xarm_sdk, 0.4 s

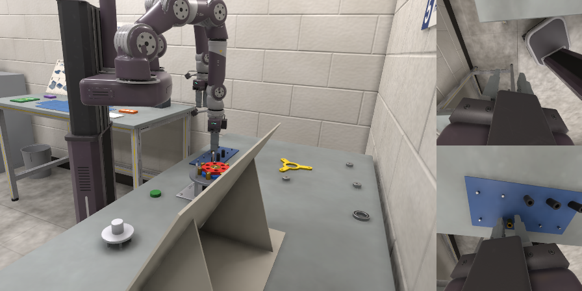R 324 7 34, 1 1 -100, -21 -98 -1, 24. L 288 325 145, -1 0 -100, -70 -72 1, 40. Base. Camera 202 -1127 409, 11 94 -31, 99 -10 4
right.set_servo_cartesian([324.2, 6.8, 34.3, -179.3, -0.6, -12.1])
right.set_gripper_position(216)
left.set_servo_cartesian([287.7, 325.5, 145.0, 179.6, 0.3, -44.4])
left.set_gripper_position(358)
base.move(0.0, 0.0, 0.0)

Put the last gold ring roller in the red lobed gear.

right.set_servo_cartesian([324.5, 6.9, 34.5, -179.4, -0.5, -12.1])
right.set_gripper_position(0)
left.set_servo_cartesian([287.9, 325.4, 144.9, 179.6, 0.3, -44.4])
base.move(0.0, -0.1, 0.0)
